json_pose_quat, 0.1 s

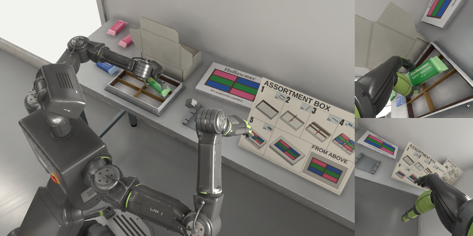R 408 -370 299, 0 0 -100, 100 0 0, 96, tips 15 -12 123, 21 106 124, 4 106 125, -13 107 122, -28 104 102. L 520 196 85, -5 38 -92, -97 -24 -4, 43, tips 15 -18 124, 24 -76 125, 6 -75 125, -10 -42 56, -22 -42 51. Base. Camera -198 -866 1329, 40 50 -76, 75 -66 -3
{"right": {"position": [0.408, -0.370, 0.299], "rotation": [0.002, -0.707, -0.707, 0.000], "gripper": 0.096, "thumb": [0.015, -0.012, 0.123], "index": [0.021, 0.106, 0.124], "middle": [0.004, 0.106, 0.125], "ring": [-0.013, 0.107, 0.122], "little": [-0.028, 0.104, 0.102]}, "left": {"position": [0.520, 0.196, 0.085], "rotation": [0.138, -0.776, 0.599, 0.142], "gripper": 0.043, "thumb": [0.015, -0.018, 0.124], "index": [0.024, -0.076, 0.125], "middle": [0.006, -0.075, 0.125], "ring": [-0.010, -0.042, 0.056], "little": [-0.022, -0.042, 0.051]}, "base": [0.000, 0.000, 0.000]}

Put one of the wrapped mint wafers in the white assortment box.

{"left": {"position": [0.520, 0.196, 0.082], "rotation": [0.137, -0.773, 0.601, 0.146], "gripper": 0.028, "thumb": [0.018, -0.049, 0.115], "index": [0.023, -0.060, 0.122], "middle": [0.005, -0.060, 0.120], "little": [-0.021, -0.041, 0.051]}}
